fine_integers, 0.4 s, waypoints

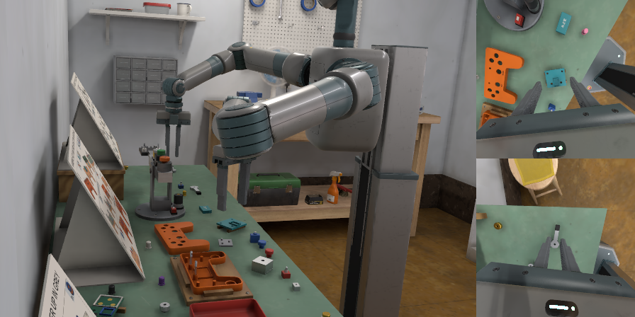R 571 -420 69, 0 0 -100, -100 -10 0, 23. L 373 187 73, 0 0 -100, -72 -70 0, 74. Base. Camera 478 1505 503, -8 -97 -22, -100 7 6
57068,-42043,6857,-23240,21085,-1,2320,37318,18655,7295,28931,-12177,-13,7448,0,0,0

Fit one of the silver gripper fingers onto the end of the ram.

57001,-41999,2046,-23148,21184,12,2320,37330,18650,7289,28924,-12172,-10,7448,3,-4,0
